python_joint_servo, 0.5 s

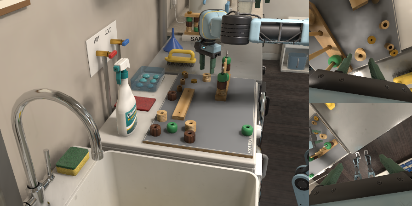R joints 133 20 -78 97 -69 106 -99, 428 -56 1173, 0 0 -100, 0 -100 0, 110. L joints 117 36 -104 88 94 -79 -55, 553 206 920, 0 0 -100, 96 -27 0, 50. Torso joints 437. Base. Camera -92 1441 1509, 53 -69 -48, -80 -59 -3
right.servo_j([2.313, 0.356, -1.353, 1.685, -1.203, 1.852, -1.723])
right.gripper.move(0.110)
left.servo_j([2.047, 0.628, -1.813, 1.537, 1.639, -1.370, -0.952])
left.gripper.move(0.050)
torso.move(0.437)
base.move(0.000, 0.000, 0.000)

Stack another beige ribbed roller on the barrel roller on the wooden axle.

left.servo_j([2.017, 0.626, -1.819, 1.530, 1.615, -1.345, -0.952])
